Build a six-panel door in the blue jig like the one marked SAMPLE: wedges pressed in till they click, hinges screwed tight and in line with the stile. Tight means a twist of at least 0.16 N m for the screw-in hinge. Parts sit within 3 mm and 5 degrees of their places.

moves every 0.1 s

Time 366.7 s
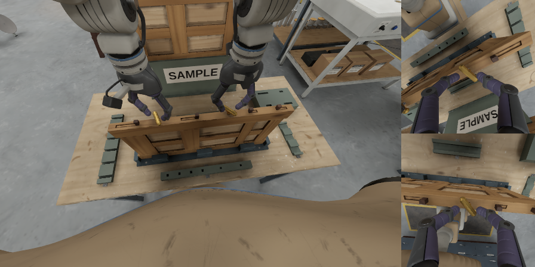C561 R523576316500600500596500527032t500475646i500524647e571478289 L470576309499600499403500525033t500525646i500476647e424490280

R500515497500485500500t500503500i500497500 L500515497t500499500
R500512497500518500500t500506499i500491498 L500512497500518500500t500493498i500510497
R500506497500546500500t500503500i500498500 L500506497500546500500t500497500i500503500
R500501497500560500500t500508498i500488496 L501501497500560500500t500491497i500513496
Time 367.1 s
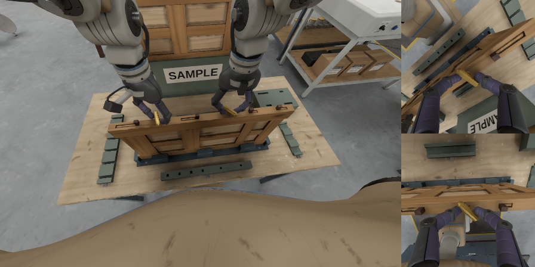C561 R524580316500600500600500494023t500479645i500519646e570481292 L469580308499600499417500556025t500521646i500480646e424492281

R500500497500563500500t500499501i500502501 L501500497500562499500t500489496i500516495e508494497
R500500497500563500500i500502501 L500500497500562499500t500490496i500514495
R500500498500563500500t500497501i500504501 L500500497500563499500t500492498i500508498
R500500497500563500500 L500500497500563500500t500496500i500504499
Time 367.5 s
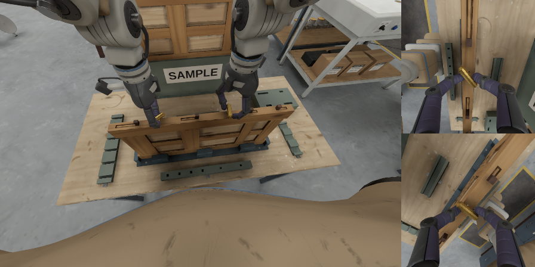C561 R524580316500600500559500419027t500478646i500521647e573485296 L470580308499600499490501599015t500517644i500485644e425488279

R500500497500562500500 L500500498500562500500t500498500i500501500
R500500497500563499500e495512511 L500500498500563500500t500500501i500500501e511495497
R500500498500563499500 L500500497499563499500t500501500i500499500
R500500497500563500500i500499500 L500500497499563499500i500499500
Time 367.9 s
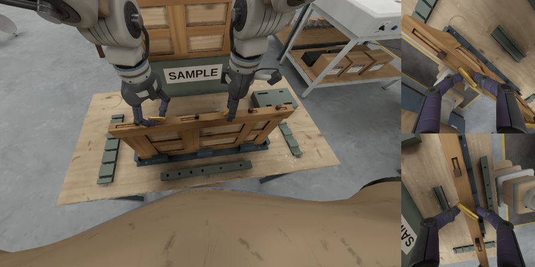C561 R523580316500600500473500404029t500477646i500523647e574488299 L470580308499600499571501570018t500518645i500483645e428484276

R500501497500563500500t500501500e497513510 L500500498500563499500t500501500i500499500
R500501497499562500500i500498500 L501500498500561499500t500501501
R500500497500562500500 L500500497500561500500i500499501e514498498
R500500497500562500500t500502499 L500500497500562500500t500501500
